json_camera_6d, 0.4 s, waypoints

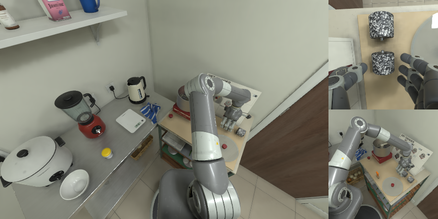R 505 112 922, 13 71 69, -67 57 -46, 75, tips 0 -50 175, 30 48 178, 0 48 178, -30 48 178. Base. Camera 1745, 0 -64 -76
{"arm": {"position": [0.505, 0.112, 0.922], "rotation": [0.727, 0.408, -0.552, -0.674, 0.574, -0.464], "gripper": 0.075, "thumb": [0.000, -0.050, 0.175], "index": [0.030, 0.048, 0.178], "middle": [0.000, 0.048, 0.178], "ring": [-0.030, 0.048, 0.178]}, "base": [0.000, 0.000, 0.000]}

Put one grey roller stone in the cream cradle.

{"arm": {"position": [0.505, 0.123, 0.935], "rotation": [0.733, 0.403, -0.548, -0.668, 0.578, -0.468], "gripper": 0.075, "thumb": [0.000, -0.050, 0.175], "index": [0.030, 0.048, 0.178], "middle": [0.000, 0.047, 0.178], "ring": [-0.030, 0.048, 0.178]}, "base": [0.000, 0.000, 0.000]}
